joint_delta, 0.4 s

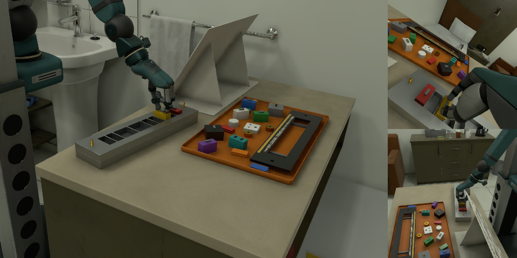R joints 86 19 129 -6 15, 115 -483 70, 16 -3 -99, -14 -99 0, 6, tips 15 31 125, 16 61 125, 6 43 74. Torso joints 559. Base. Camera -727 -1008 475, 81 41 -43, 48 -88 6

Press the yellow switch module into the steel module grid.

R499512498492501499t500501500i499501499m500500500 B500500500
